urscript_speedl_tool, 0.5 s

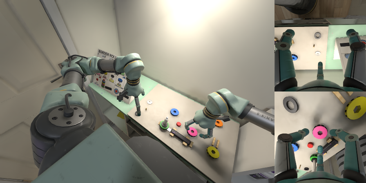R 313 537 238, 0 100 0, -55 0 -83, 63, tips 0 -43 146, 32 19 146, -33 19 146. L -18 459 358, 0 100 0, -98 0 19, 142, tips 0 82 147, 70 -41 147, -71 -40 147. Base. Camera 1441, 0 72 69, 100 0 0

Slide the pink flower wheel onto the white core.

speedl(in_tool([-0.001, -0.001, 0.058, 0.00, 0.00, 0.00]), a=5) # right
rq_move(133) # right
set_thumb([0.000, 0.000, 0.000]) # right
set_index([0.006, 0.003, 0.001]) # right
set_middle([-0.007, 0.004, 0.002]) # right
speedl(in_tool([0.000, 0.000, 0.000, 0.00, 0.00, 0.00]), a=5) # left
rq_move(0) # left
set_thumb([0.000, 0.000, 0.000]) # left
set_index([0.000, 0.000, 0.000]) # left
set_middle([0.000, 0.000, 0.000]) # left
set_base([0.000, 0.000, 0.000])
